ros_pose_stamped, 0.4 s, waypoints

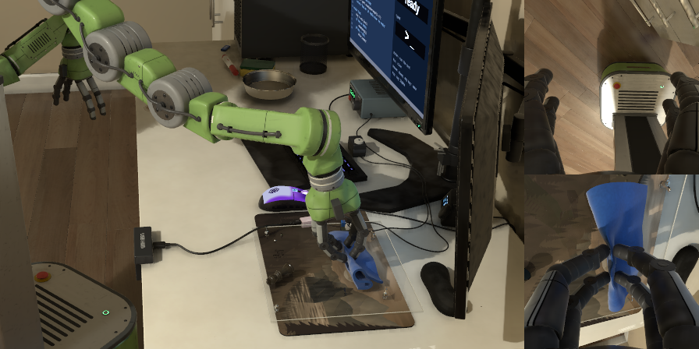R 113 -841 791, 20 -19 -96, 69 -67 28, 2, tips 18 -9 148, 18 9 148, -18 9 149, -18 -8 148. L 369 161 695, 0 0 -100, 0 -100 0, 126, tips 18 74 147, 18 -74 147, -18 -74 147, -18 74 147. Camera -916 -1382 1605, 71 50 -50, 59 -81 2
right_pose: {position: {x: 0.1130, y: -0.8412, z: 0.7911}, orientation: {x: 0.913, y: 0.384, z: 0.053, w: 0.129}}
right_gripper: {position: 0.0015}
right_thumb: {thumb_x: 0.0184, thumb_y: -0.0087, thumb_z: 0.1478}
right_index: {index_x: 0.0184, index_y: 0.0088, index_z: 0.1484}
right_middle: {middle_x: -0.0184, middle_y: 0.0094, middle_z: 0.1486}
right_ring: {ring_x: -0.0184, ring_y: -0.0084, ring_z: 0.1477}
left_pose: {position: {x: 0.3690, y: 0.1612, z: 0.6952}, orientation: {x: -1.000, y: 0.000, z: 0.001, w: 0.001}}
left_gripper: {position: 0.1261}
left_thumb: {thumb_x: 0.0184, thumb_y: 0.0740, thumb_z: 0.1466}
left_index: {index_x: 0.0184, index_y: -0.0741, index_z: 0.1465}
left_middle: {middle_x: -0.0184, middle_y: -0.0741, middle_z: 0.1465}
left_ring: {ring_x: -0.0184, ring_y: 0.0741, ring_z: 0.1465}

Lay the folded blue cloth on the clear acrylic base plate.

right_pose: {position: {x: 0.1037, y: -0.8318, z: 0.7847}, orientation: {x: 0.920, y: 0.373, z: 0.044, w: 0.111}}
right_gripper: {position: 0.0000}
right_thumb: {thumb_x: 0.0181, thumb_y: 0.0032, thumb_z: 0.1424}
right_index: {index_x: 0.0184, index_y: -0.0079, index_z: 0.1408}
right_middle: {middle_x: -0.0184, middle_y: -0.0086, middle_z: 0.1404}
right_ring: {ring_x: -0.0184, ring_y: 0.0078, ring_z: 0.1402}
left_pose: {position: {x: 0.3690, y: 0.1612, z: 0.6951}, orientation: {x: -1.000, y: 0.000, z: 0.001, w: 0.000}}
